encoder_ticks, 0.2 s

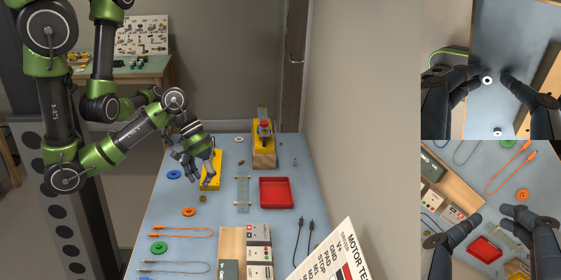R joints -24 -15 134 -36 -97 -128, 373 -163 216, 0 -1 -100, -77 64 -1, 24, tips 0 -21 146, 12 20 146, -12 20 146. L joints 74 -34 113 41 -67 99, 195 374 19, 1 1 -100, 100 9 1, 25, tips 0 22 145, 12 -21 147, -12 -21 147. Torso joints 696. Base. Camera 499 -1005 851, -9 85 -51, 100 7 -5
1778,1882,3569,1640,946,590,24,0,-21,146,12,20,146,-12,20,146,2885,1664,3329,2510,1284,3176,25,0,22,145,12,-21,147,-12,-21,147,696,0,0,2048

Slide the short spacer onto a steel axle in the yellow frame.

1778,1882,3569,1640,946,590,24,0,-21,145,12,21,146,-12,20,146,2885,1664,3329,2510,1284,3177,16,0,18,145,12,-16,147,-12,-16,147,696,0,0,2048
